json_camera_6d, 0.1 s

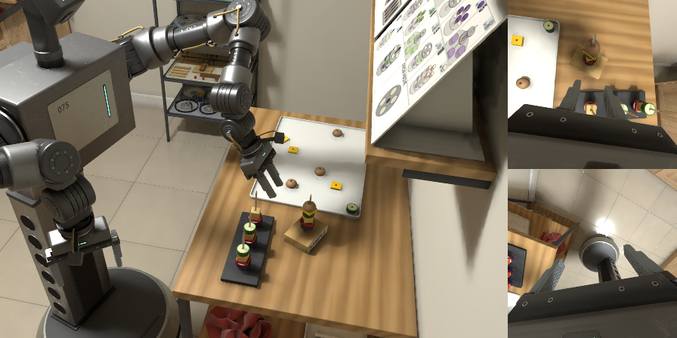R -346 213 1036, -3 77 63, -89 27 -36, 110. L 57 52 1345, 48 80 38, -39 57 -72, 42. Base. Camera 1053, 3 -77 -63
{"right": {"position": [-0.346, 0.213, 1.036], "rotation": [0.447, 0.577, -0.683, -0.894, 0.266, -0.360], "gripper": 0.110}, "left": {"position": [0.057, 0.052, 1.345], "rotation": [0.787, -0.193, -0.586, -0.394, 0.575, -0.717], "gripper": 0.042}, "base": [0.000, 0.000, 0.000]}

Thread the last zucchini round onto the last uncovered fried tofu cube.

{"right": {"position": [-0.346, 0.212, 1.036], "rotation": [0.447, 0.577, -0.684, -0.894, 0.265, -0.361], "gripper": 0.110}, "left": {"position": [0.106, 0.046, 1.384], "rotation": [0.751, -0.146, -0.644, -0.482, 0.546, -0.686], "gripper": 0.042}, "base": [0.000, 0.000, 0.000]}
